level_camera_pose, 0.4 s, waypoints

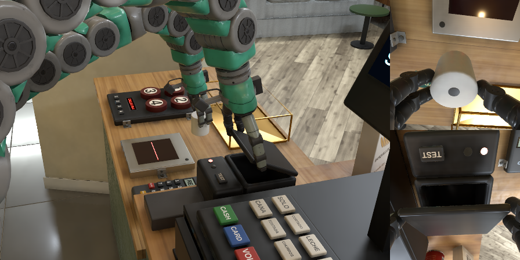R 108 469 768, 23 97 7, -28 0 96, 115, tips 0 -67 146, 12 66 147, -12 65 148. L 24 623 1168, 18 98 8, -33 -2 94, 45, tips 0 31 145, 12 -31 146, -12 -30 146. Camera 771, 1 50 87, 100 -2 0
R527617442523597507472500596115t500500500i500500500m500500500 L506656542518598508467498594045t500500500i500500500m500500500

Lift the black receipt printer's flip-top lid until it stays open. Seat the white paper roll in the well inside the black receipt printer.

R536606444522597507471500596097t500511502i500490502m500495501 L508642523516599502492499600030t500490497i500510498m500509498
